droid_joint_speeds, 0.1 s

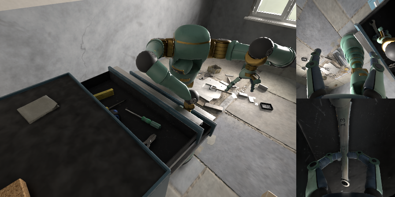R joints 113 16 -129 110 -96 61 -42, 376 -46 773, 14 -13 -98, 69 -70 19, 7, tips 0 -11 85, 0 7 85. L joints 110 47 -74 107 -74 111 -26, 380 151 1009, 0 0 -100, 0 -100 0, 83, tips 0 50 96, 0 -49 97. Torso joints 275. Camera 878 -199 1391, -75 -2 -66, -3 100 0

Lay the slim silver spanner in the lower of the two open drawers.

[-0.11, 0.01, 0.00, -0.03, -0.11, 0.01, -0.01, 1.00, 0.000, 0.000, 0.000, 0.000, 0.000, 0.000, -0.01, 0.00, 0.00, 0.00, -0.01, -0.01, 0.00, 0.00, 0.000, 0.000, 0.000, 0.000, 0.000, 0.000, 0.003]
